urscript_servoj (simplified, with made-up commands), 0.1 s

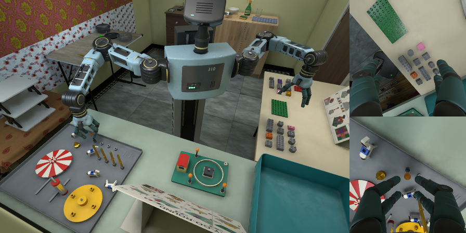R joints 74 135 -94 117 93 -71 -108, 164 -574 872, 0 -1 -100, 2 100 -1, 27, tips 18 -22 131, 19 22 131, -19 22 131, -19 -22 131. L joints 85 142 -76 131 -79 95 13, 168 505 977, 1 -1 -100, 92 39 0, 112, tips 19 66 131, 19 -66 131, -19 -66 131, -19 66 131. Torso joints 652. Base. Camera 838 -254 1575, -72 12 -69, 16 99 1
right: servoj([1.2838, 2.3575, -1.6324, 2.0354, 1.6316, -1.2443, -1.8850])
right: rq_move(192)
right: set_thumb([0.018, -0.022, 0.131])
right: set_index([0.019, 0.022, 0.131])
right: set_middle([-0.019, 0.022, 0.131])
right: set_ring([-0.019, -0.022, 0.131])
left: servoj([1.4779, 2.4723, -1.3304, 2.2867, -1.3873, 1.6565, 0.2345])
left: rq_move(0)
left: set_thumb([0.019, 0.066, 0.131])
left: set_index([0.019, -0.066, 0.131])
left: set_middle([-0.019, -0.066, 0.131])
left: set_ring([-0.019, 0.066, 0.131])
set_torso([0.652])
set_base([0.000, 0.000, 0.0000])

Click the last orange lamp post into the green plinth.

right: servoj([1.2800, 2.3324, -1.6850, 2.0249, 1.6067, -1.1934, -1.8698])
right: set_index([0.019, 0.023, 0.131])
set_base([0.000, 0.000, -0.0003])
